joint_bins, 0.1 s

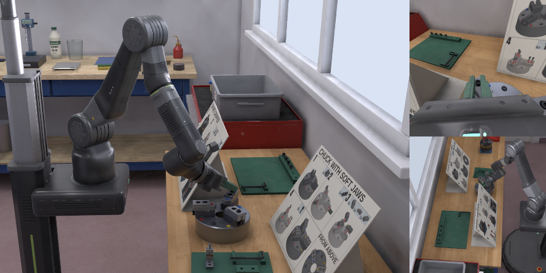R joints 42 45 98 85 50 47, 521 -193 117, 76 34 -55, 42 -91 0, 12. Torso joints 525. Base. Camera 332 -1647 805, 6 94 -33, 100 -6 1

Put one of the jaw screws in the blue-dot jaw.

128 128 128 128 128 128 50 128 128 128 128
